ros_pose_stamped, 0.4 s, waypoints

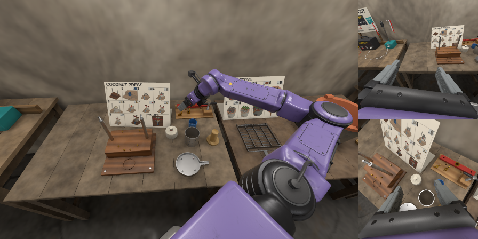R 513 -410 306, 56 10 -82, 17 -99 0, 82. L 346 428 397, 85 -43 -32, -51 -81 -29, 94. Base. Head -38 47. Camera 112 -49 774, 53 -42 -74, -62 -79 0
right_pose: {position: {x: 0.5127, y: -0.4101, z: 0.3056}, orientation: {x: -0.951, y: -0.079, z: -0.297, w: 0.027}}
right_gripper: {position: 0.0820}
left_pose: {position: {x: 0.3458, y: 0.4283, z: 0.3971}, orientation: {x: 0.751, y: -0.308, z: 0.583, w: 0.044}}
left_gripper: {position: 0.0940}
base: {forward: 0.0000, left: 0.0000, turn_left: 0.000}
head: {pan: -0.665, tilt: 0.827}

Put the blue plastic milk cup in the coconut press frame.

right_pose: {position: {x: 0.5135, y: -0.5143, z: 0.1723}, orientation: {x: -0.937, y: -0.163, z: -0.304, w: 0.054}}
left_pose: {position: {x: 0.3459, y: 0.4284, z: 0.3968}, orientation: {x: 0.751, y: -0.308, z: 0.583, w: 0.044}}
head: {pan: -0.663, tilt: 0.827}
